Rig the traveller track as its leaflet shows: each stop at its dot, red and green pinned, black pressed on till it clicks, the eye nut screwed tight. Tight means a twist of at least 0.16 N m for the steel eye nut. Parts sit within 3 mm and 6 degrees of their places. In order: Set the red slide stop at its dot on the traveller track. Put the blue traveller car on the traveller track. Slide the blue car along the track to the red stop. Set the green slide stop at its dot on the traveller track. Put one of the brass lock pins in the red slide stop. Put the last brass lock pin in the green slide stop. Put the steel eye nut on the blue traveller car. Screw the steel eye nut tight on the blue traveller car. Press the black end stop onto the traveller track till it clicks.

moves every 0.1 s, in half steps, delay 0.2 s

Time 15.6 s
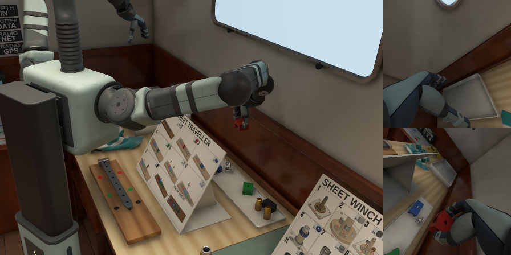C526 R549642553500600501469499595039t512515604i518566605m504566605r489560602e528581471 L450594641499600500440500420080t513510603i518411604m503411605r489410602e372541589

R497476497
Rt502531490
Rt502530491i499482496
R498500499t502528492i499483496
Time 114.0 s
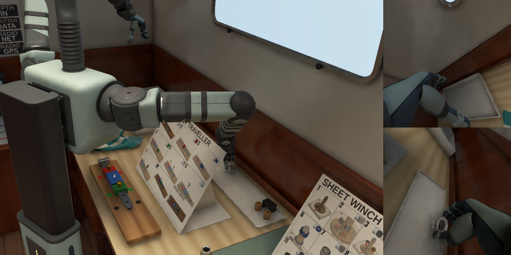C526 R541699571516599498512500599038t513514604i518564605m503565605r489565602e537605494 L449594643499600500441499419080t513510603i518411604m503411605r489410602e372541590

R496510499
hold
hold
hold
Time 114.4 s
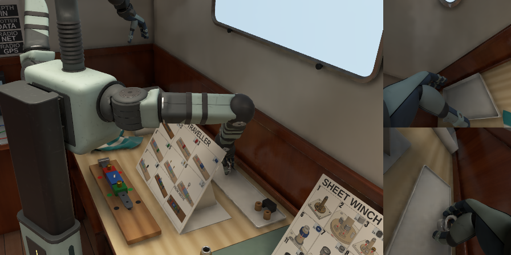C526 R541705570515599499513500599038t513514604i518564605m503565605r489565602e537607496 L449594642499600500441499419080t513510603i518411604m503411605r489410602e372541590

R500498500t500503501i500497500m500496500r500497500
R502498501t500509499i500495499m500497499
Rt500501500i500499500m500499500r500499500
Rt500504500i500497500m500498500r500499500
Rt500498500i500500501m500499500
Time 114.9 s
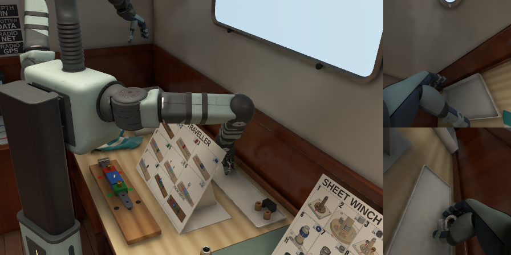C526 R541705571515599499513500599033t513517605i518562605m503563605r489563602e537608496 L449594642499600500441500419080t513510603i518411604m503411605r489410602e372541590

Rt500499500
Rt499500500i500499500m500499500r500498500
Rt500504500i500495499m500495500r500495500
Rt500504500i500493499r500494500
R499498498t500504500m500495500r500494500
Rt500503500i500496500m500495500r500495500
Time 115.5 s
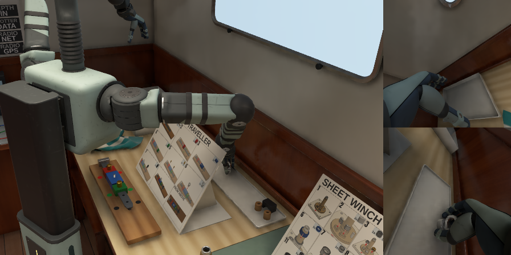C526 R541705571515599499513499599026t513520604i518558605m503559605r489559602e537607496 L449594642499600500441499419080t513510603i518411604m503411605r489410602e372541590

Rt500503500
R498498499t499500500i500501500m500499500r500497500
Rt501510498i500496499m500498499r500496500
Rt502520494i499490497m500495498r500497500
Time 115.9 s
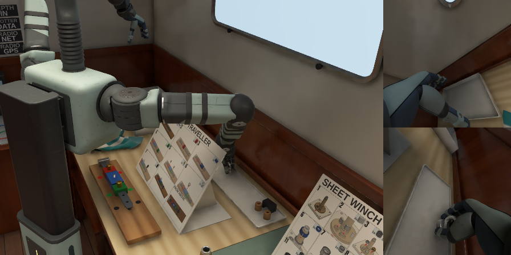C526 R541705570515599499513499599020t513522604i518554605m503555606r489554602e537607496 L449594642499600500441499419080t513510603i518411604m503411605r489410602e372541590

Rt503526490i499487495m500493497
Rt502519493i499490497
R498494499t499509497i500495499m501489496r501497499
R498476499t496502500i500500501r501496499
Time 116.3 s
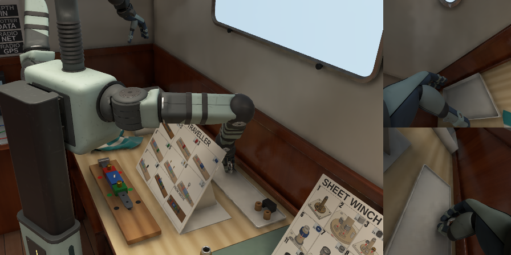C526 R542705570515599499513499599004t515534602i517545602m503556606r489551602e537607496 L449594642499600500441499419080t513510603i518411604m503411605r489410602e372541590

R498452499500496500500t496501500e500478484
R504422501500480500500t499499501i500502501m500502501r500504500e500468471
R511400505500462500500t500496502i500504502m499505503e497456466
R513388506500458500500t500491503i501507502m499507503r499506501e494450467
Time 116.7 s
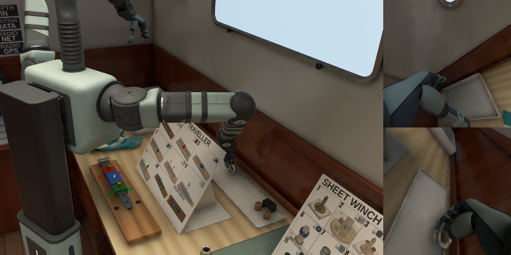C526 R542698571515599499510500600000t513535602i517546603m504546602r490547602e537605493 L449594643499600500441499419080t513510603i518411604m503411605r489410602e372541590

R496502499500502500500e500502506
R490548497r500501500
Ri500501500
hold
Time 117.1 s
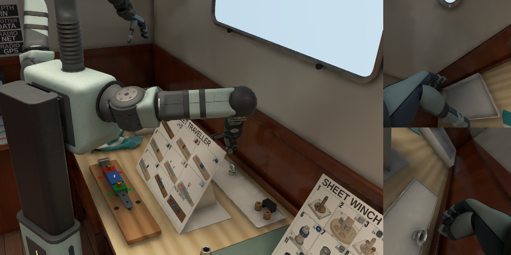C526 R542690571515599500498500600012t512528604i518552605m503552605r489553602e536599488 L449594642499600500441500419080t513510603i518411604m503411605r489410602e372541590

hold
R497500497
Rt500496500i500504500m500503500r500504500
Rt500493500i500507500m500507500r500507500
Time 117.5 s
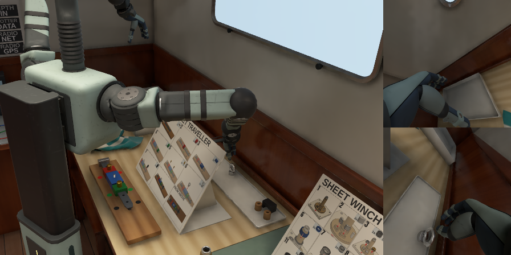C526 R543690571515599501499499600014t513526605i518552605m503553605r490553602e536600489 L449594643499600500441499419080t513510603i518411604m503411605r489410602e372541590

Rt500490500i500510500m500510500r500510500
Rt500492500i500508500r500508500
hold
hold
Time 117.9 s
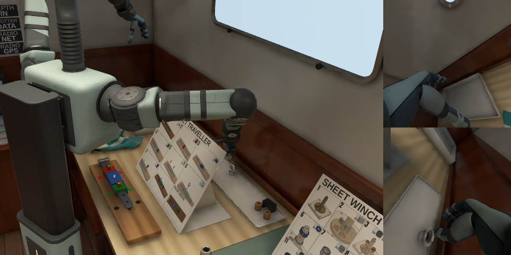C526 R543690571515599501499499600029t512519605i518560605m503561605r490561602e536601490 L449594643499600500441499419080t513510603i518411604m503411605r489410602e372541590

hold
hold
R503500490501504498500
R508504479501508496500
R508514477499508496500
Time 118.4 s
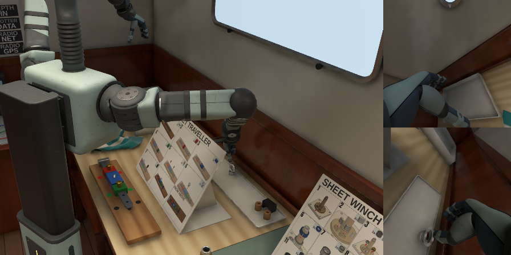C526 R543690571516599501499499600035t512516605i518563605m503563605r490564602e536601489 L449594642499600500441499419080t513510603i518411604m503411605r489410602e372541590

R505526481499506496500
R501536490
R497542495499500496500
R498542499499500496500
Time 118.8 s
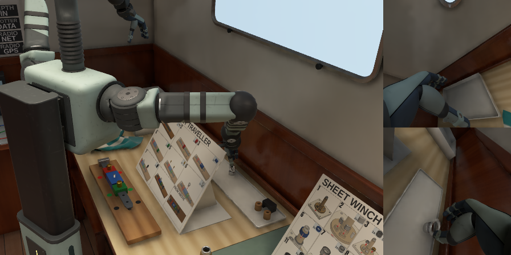C526 R545694567518598500505499600035t512516605i518563605m503563605r490564602e536602487 L449594642499600500441500419080t513510603i518411604m503411605r489410602e372541590

R496540501501500496500
R496526501
R496510499501500498500
hold
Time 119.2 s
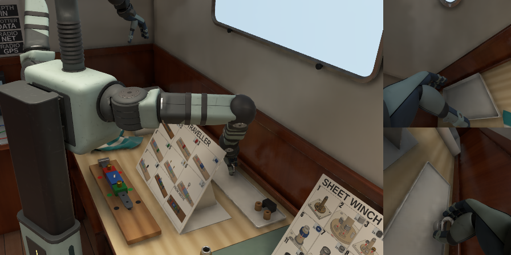C526 R545703567521598500504500600035t512516605i518563605m503563605r490564602e537606491 L449594643499600500441499419080t513510603i518411604m503411605r489410602e372541590

hold
hold
R501498498
R505498495
R505498495
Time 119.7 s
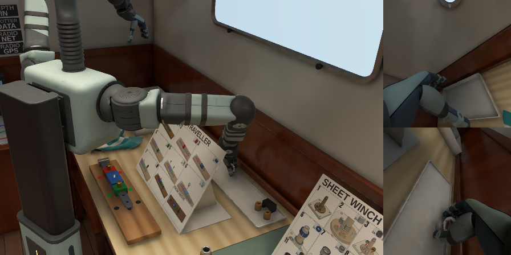C526 R545704567521598500504499600035t512516605i518563605m503563605r490564602e537607492 L449594642499600500441500419080t513510603i518411604m503411605r489410602e372541590

R501500496
R499502498
R499504498
R498502499
